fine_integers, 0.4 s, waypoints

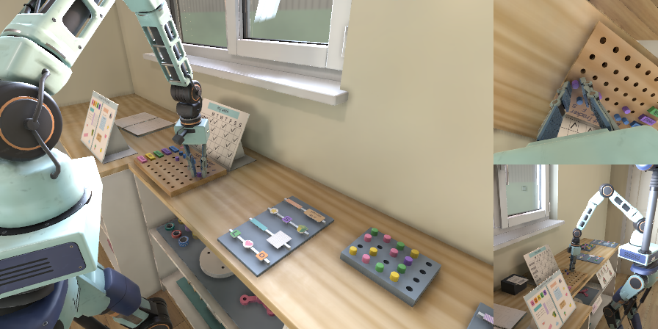R 364 362 805, 5 10 -99, -89 46 0, 24. Base. Camera 204 -481 1281, 33 82 -48, 92 -38 -2
36356,36215,80542,-15903,26018,854,2366,0,0,0

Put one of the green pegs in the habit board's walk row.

36892,35130,83874,-15484,26232,895,2370,-8,4,0
